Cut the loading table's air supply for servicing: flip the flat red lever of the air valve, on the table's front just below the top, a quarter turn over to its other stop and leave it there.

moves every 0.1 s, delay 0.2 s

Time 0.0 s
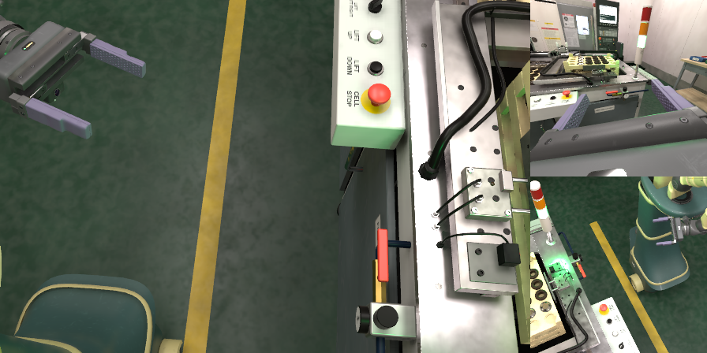C567 R458630331591507460463471412110e388549358

hold
R504502502500500502500
R511506503501499506500
R521512502502497510500
R530518500503495514482
R538523497503495516500
R544525494503495516476
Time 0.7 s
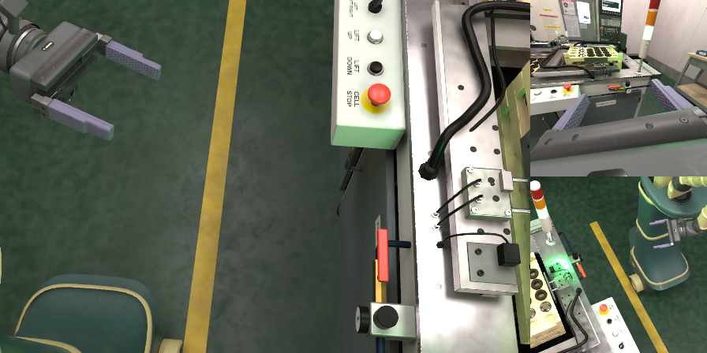C567 R465634332591518463469469410108e393547356

R547527493503495517500
R547527491503495517482
R546527490504495517500
R545527489504495517482
R544527489503495517500
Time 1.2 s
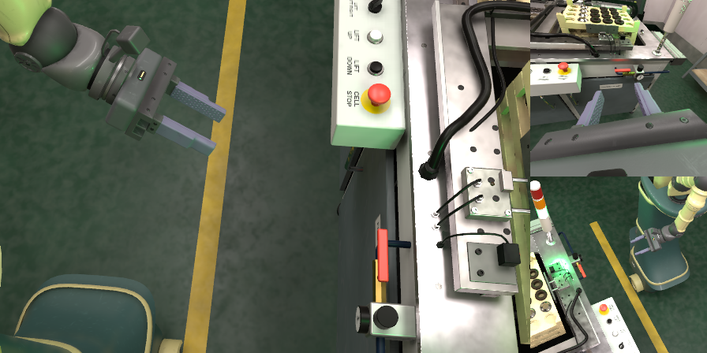C567 R489648328584547472487467406055e415546349

R544527489503495517482
R544526489503495516500
R543526489503495516481
R543527489503495515500
R542526489503496511500
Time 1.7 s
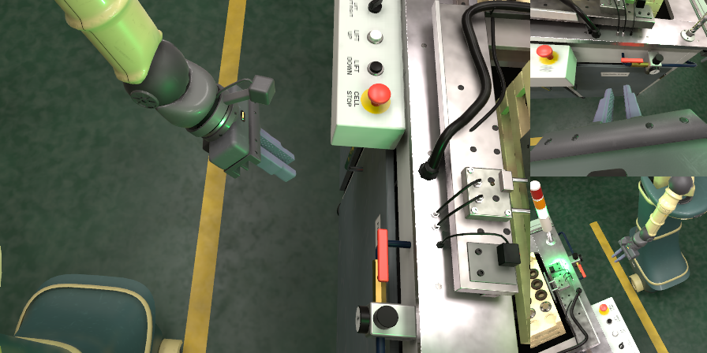C567 R513663322567572482505471404009e438550338

R538523490502498507500
R532519492
R523513494
R515509496
R508505497
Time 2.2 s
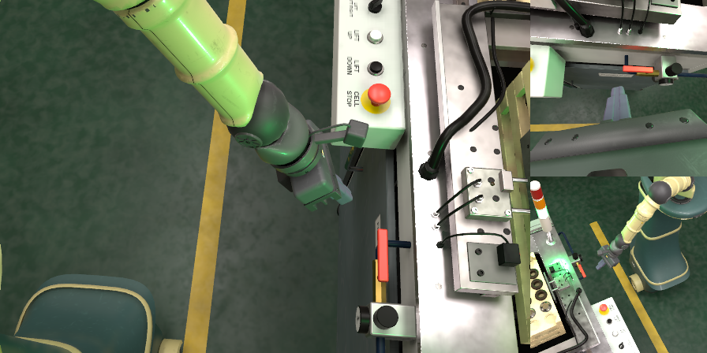C567 R533676317556582487513476404000e457562329

R503501499
hold
hold
R501500500
R504502498
R508504496
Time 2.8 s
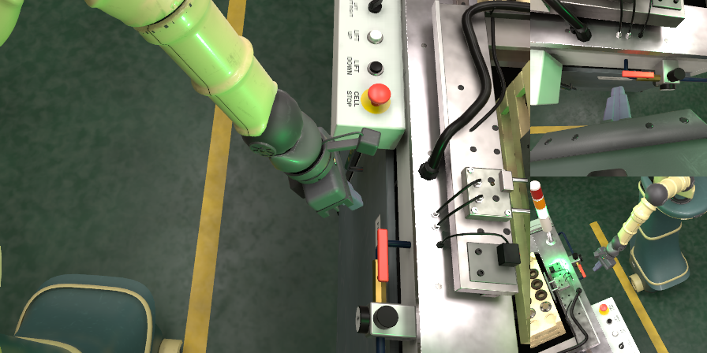C567 R536678316556582487513476404000e460565328

R516507494
R523511492500500499500
R526515491
R526516492
R522517493
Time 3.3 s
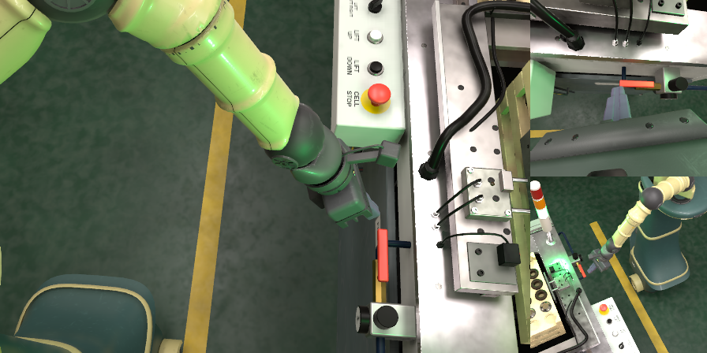C567 R545682313556581487513476404000e464570326

R518518495
R514517496
R511514497
R507510498
R504507498
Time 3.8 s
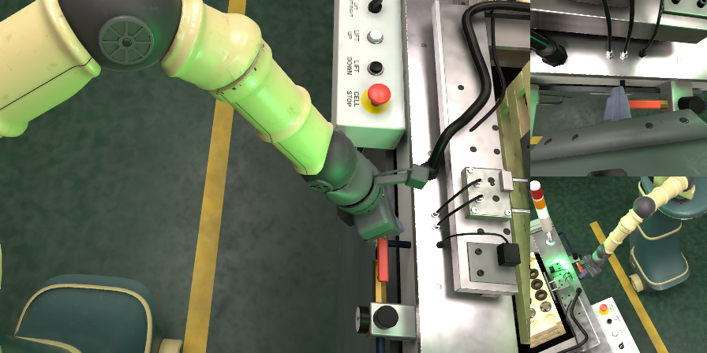C567 R555692310556582487513476404000e472583324

R500503500
R494500501
R488499502
R485500501
R481501500
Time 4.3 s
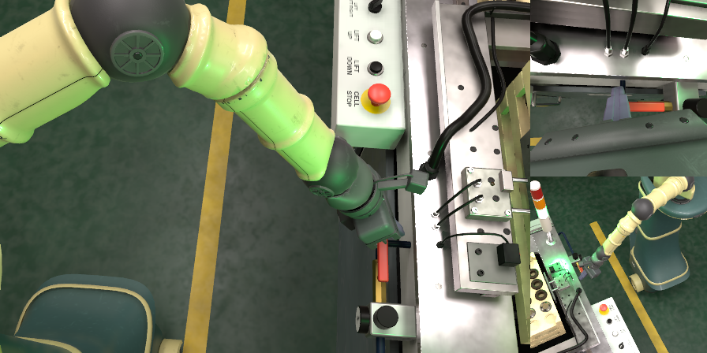C567 R555694310557581487513476404000e473586323

R477501498
R477501494
R478501491
R480501487
R481501483e503490476
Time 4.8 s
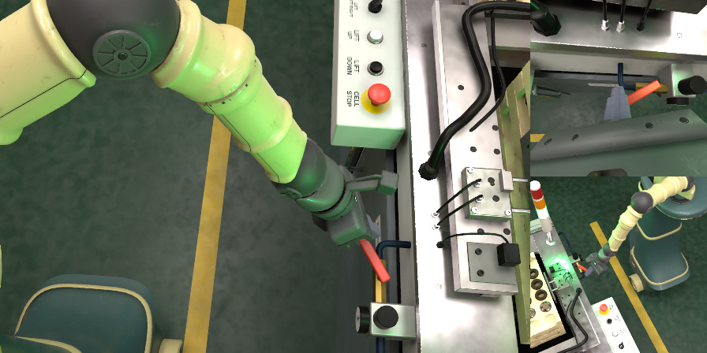C567 R545694309557581487513476404000e472579319

R485502480e505493472
R489502479e504495475
R493502480e504497479
R496501482e504499481
R499501485e503500483
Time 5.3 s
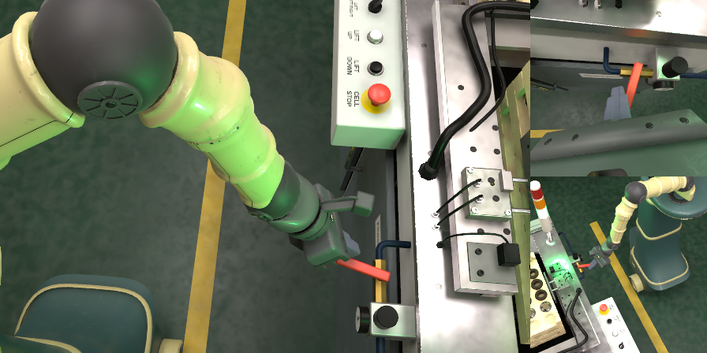C567 R537694301557581488513476404000e473574307

R500501487e502501487
Re502502493
R501501491
hold
hold
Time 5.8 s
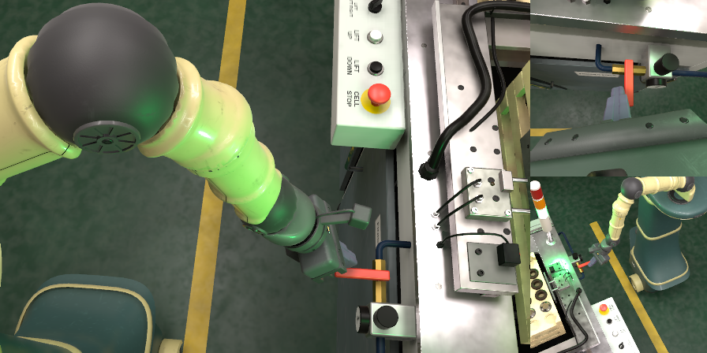C567 R536694298557581488514477404000e474573300

R501501495
R501500500
R498495508
R494489515499500500540
R486479517499500500540
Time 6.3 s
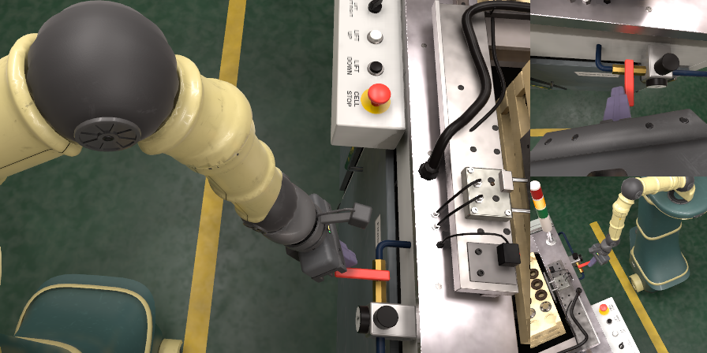C567 R536694298557581488513476404000e474573301

R479470514500501501540
R476464511500501501540
R475463508500500501540
R477468507500500501540
R481473504500500501526
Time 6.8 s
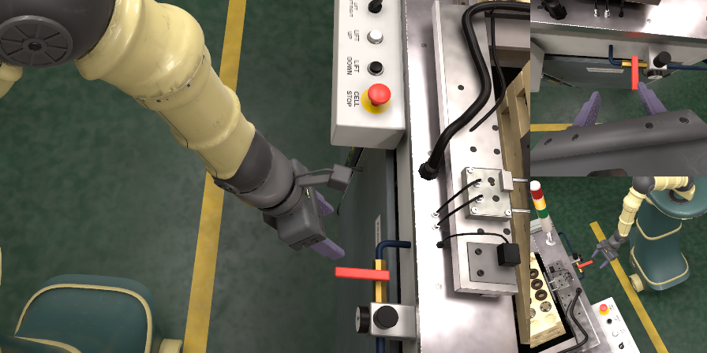C567 R526679306556582487513476404076e465561309

R487481503
R492488502
R496495501
R499499500
hold
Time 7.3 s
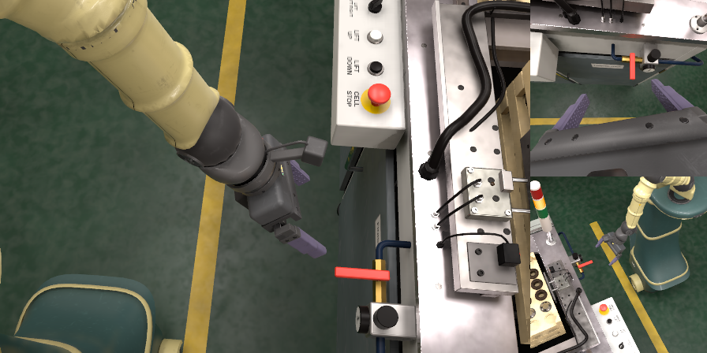C567 R518668308555582487513476404110e454549312

hold
hold
hold
hold
hold
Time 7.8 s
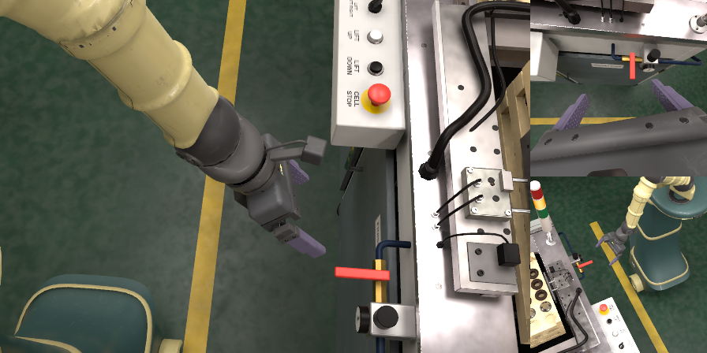C567 R518668308555582487513476404110e453548312

hold
hold
hold
hold
hold
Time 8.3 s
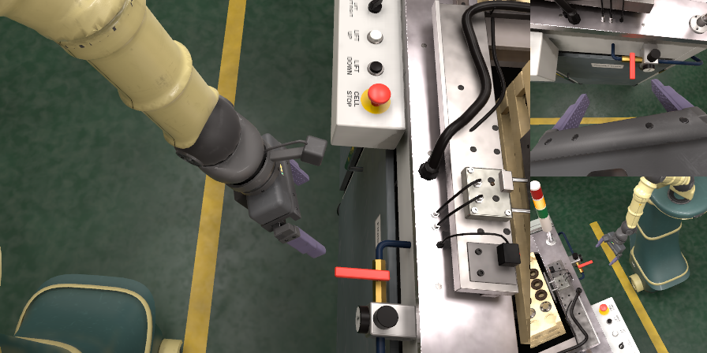C567 R518668308555582487513476404110e453548312

done
